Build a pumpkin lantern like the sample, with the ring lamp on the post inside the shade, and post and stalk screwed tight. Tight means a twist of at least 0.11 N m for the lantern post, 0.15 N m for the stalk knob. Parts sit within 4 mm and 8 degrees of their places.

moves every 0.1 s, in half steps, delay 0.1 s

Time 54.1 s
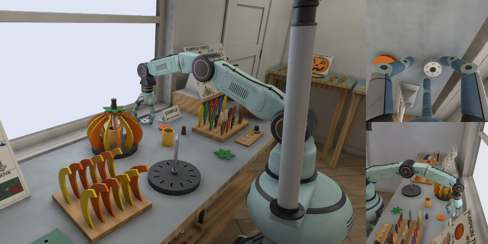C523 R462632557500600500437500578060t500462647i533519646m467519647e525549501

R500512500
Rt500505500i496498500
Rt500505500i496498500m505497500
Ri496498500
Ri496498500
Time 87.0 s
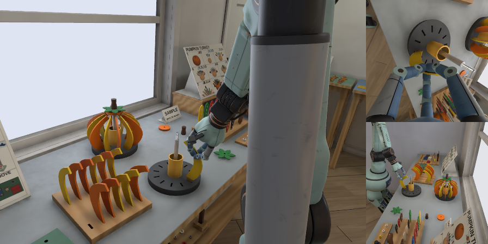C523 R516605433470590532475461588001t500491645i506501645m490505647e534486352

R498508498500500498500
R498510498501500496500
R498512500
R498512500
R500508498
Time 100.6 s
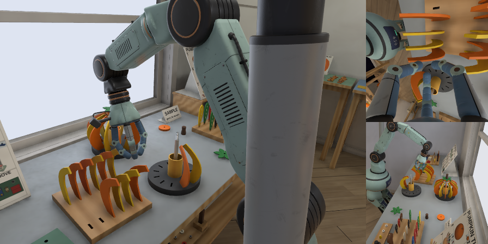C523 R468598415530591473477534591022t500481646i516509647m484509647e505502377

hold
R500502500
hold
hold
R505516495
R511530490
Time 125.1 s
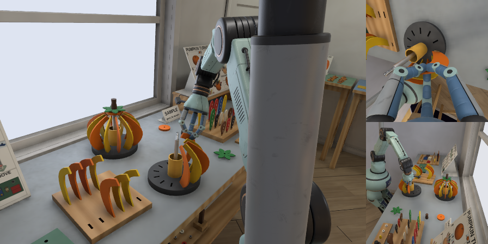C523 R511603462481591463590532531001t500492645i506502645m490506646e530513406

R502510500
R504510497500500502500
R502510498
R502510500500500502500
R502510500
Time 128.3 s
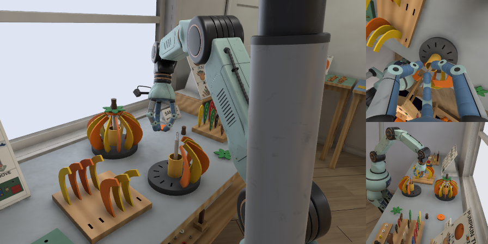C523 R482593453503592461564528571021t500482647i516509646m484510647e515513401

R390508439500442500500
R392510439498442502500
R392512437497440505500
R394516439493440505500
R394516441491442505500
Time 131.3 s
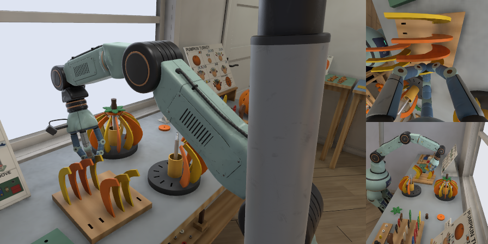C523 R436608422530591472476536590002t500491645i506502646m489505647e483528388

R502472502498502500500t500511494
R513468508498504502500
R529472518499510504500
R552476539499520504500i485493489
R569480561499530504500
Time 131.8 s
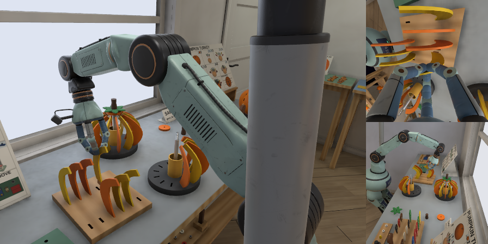C523 R440601425527591469481536591001t500492645i506502645m490505646e486524389

R582486575501536504500
R584492579500540500500
R582496579501542496500
R584498579501544494500
R588498576501544494500
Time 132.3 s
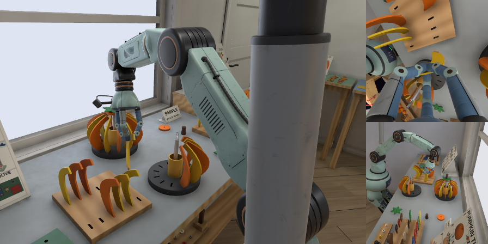C523 R462599445514592462515536592001t500492645i506502645m490505646e500520398

R591500570501542492500
R596502565501542490500
R599502558501540490500
R597504542499536492500
R589506527499530494500i485493490
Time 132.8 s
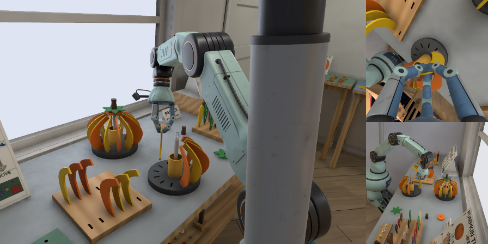C523 R488599463504591458552534579001t500492645i506502645m490505646e513523408

R568508512499520496500
R547512503499510496500
R524518501500504498500
R508520501
R500512500
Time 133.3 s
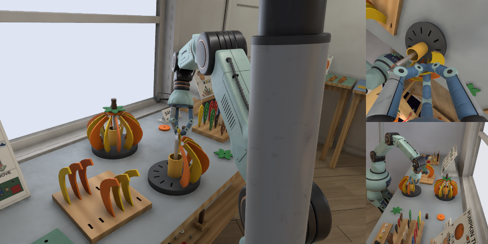C523 R502602466500590457563533570001t500492645i506502645m490505646e521522411

hold
hold
hold
R498502500500498500500
R496506501500496500500
R496506501500496500500
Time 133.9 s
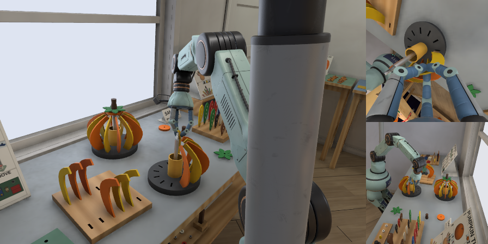C523 R502603466501590457563533571001t500492645i506502645m490505646e520522411

R498506500
hold
R500504500
R500504500
R500504500
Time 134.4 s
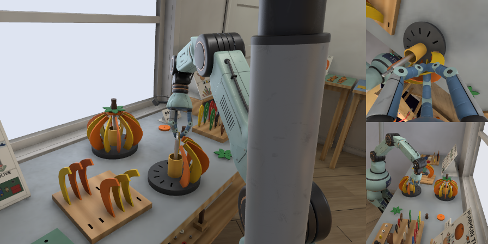C523 R501605466502590457561533572001t500492645i506502645m490505646e520523412

R500506500
R502508500500500502500
R502510500
R502510502500500502500
R502512502
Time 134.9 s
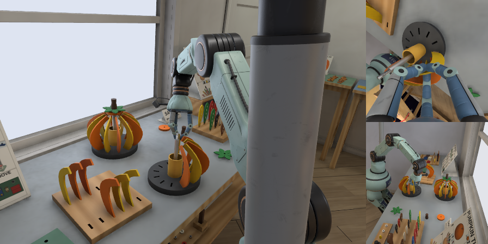C523 R501607466501590457561533572001t500492645i506502645m490505646e520523412

R502510500
R500504500
R500500500
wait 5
Rt500507496i489495493m513493492
Rt500502499i497498498m504498498
Rt500499500i501501500m499501500
Rt500497500i503502500m497502500
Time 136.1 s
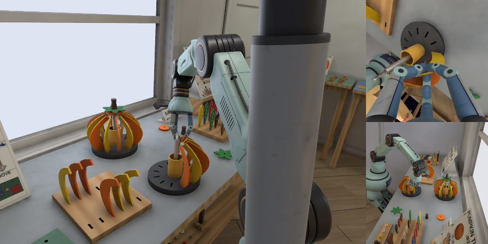C523 R502608466500590457561534572003t500491645i506502645m489506647e520524412

Rt500495500i506503500m496502500
Rt500494501i507505501m496503500
Rt500495501i506505501m497502500
Ri504504501m499501500
R500496502t500498501
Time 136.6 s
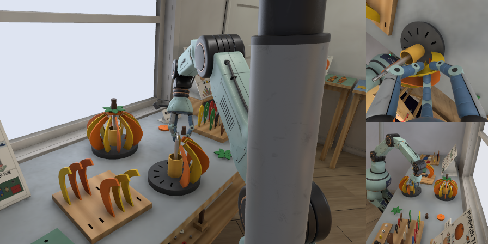C523 R502608466500590457561534572017t500484646i513507646m484509647e520524412

R499480508m501500500
R496466513500498500500t500498500i502501500m500501500
R485460508500494502500m500501500
R465462495500488502500
R435470471504478501500
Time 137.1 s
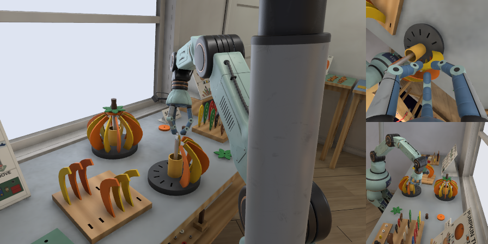C523 R499601468501591458558534574021t500482646i516509646m484510647e520524412

R410476450506466501500m500499500
R400486438504460501500
R399494434504458501500
R399502432502458500500
R401504430502458500500
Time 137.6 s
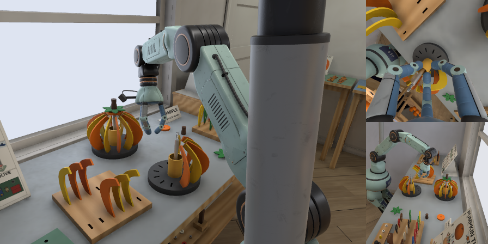C523 R475597453514592464529530591021t500482646i516509646m484509647e508519402

R399506428500458498500
R401506428498460498500
R401506430496464501500
R401502430494468501500
R403498431492470501500
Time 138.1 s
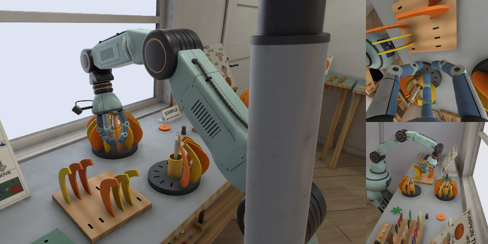C523 R448598434527592471495531595021t500482646i516509646m484509647e492521393

R412498436492474503500
R430500448494482503500
R450504461496490503500
R476510477496496503500
R494512489
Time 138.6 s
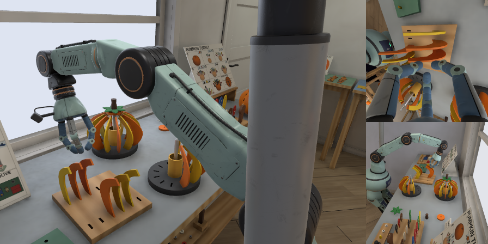C523 R429598419531591472477536591021t500482646i516509646m484509647e480530387

R501508496
hold
hold
R502502500
R506516497
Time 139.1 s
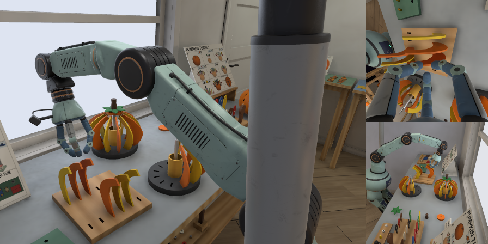C523 R429600418531591471477536590021t500482646i516509646m484509647e479530386

R509528493500498500500
R511532492
R509528493t500504500i496498500m505498500
R505516495
Rt500505500m505497500
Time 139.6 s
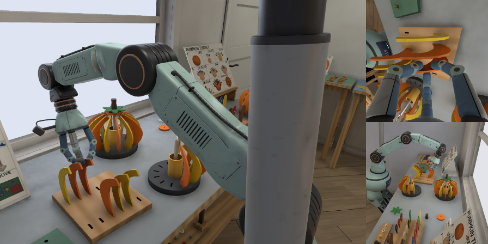C523 R431607416531591471476536590018t500483646i515508646m486508647e480529386

Rt500505500i496498500m505497500
Rt500504500i496498500m505497500
Rt500501500i496498500m501499499
Rt500499500i495498500
Ri495497500m500500499
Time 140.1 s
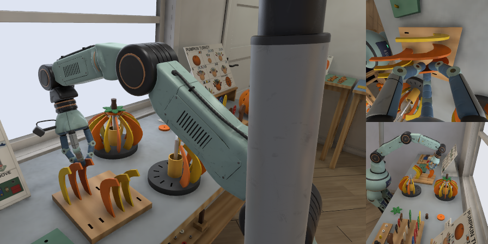C523 R431607416531591472476536590009t500488647i511506647m489506648e480528386

Rt500501499i499500499m502499499
Rt500507497i493497495m509495495
Rt500512494i487493491m516491491
Rt500514493i483491489m520489488
R500498500m519489488
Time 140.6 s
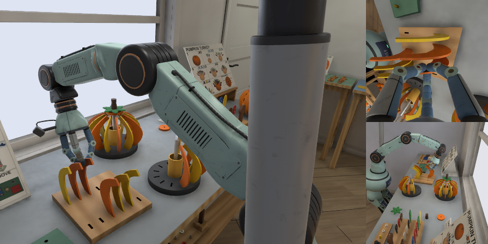C523 R431607416531591472476536590003t500491645i507502645m490506646e480528386

R500486500i486494491
R502472502
R511470506
R522476515500502502500m518489488
R545480532500504502500
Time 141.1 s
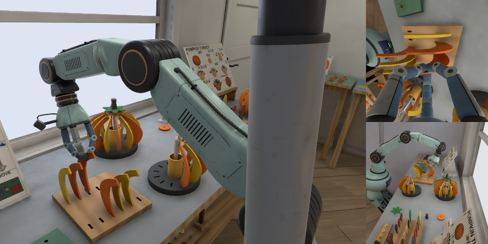C523 R433602417531591472476536590002t500491645i506501644m491506646e482527385

R566480549502508502500
R580484565504514501500
R583486573504520499500
R582490577504524497500
R582494579503528495500i485496491m517488488
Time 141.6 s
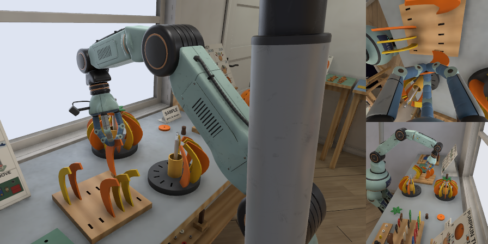C523 R452597433526592470488534593002t500491645i506501644m491506646e493519390

R582496579503528493500
R584498575503526493500
R590500574501524494500
R588502566499518494500
R585504558499514494500
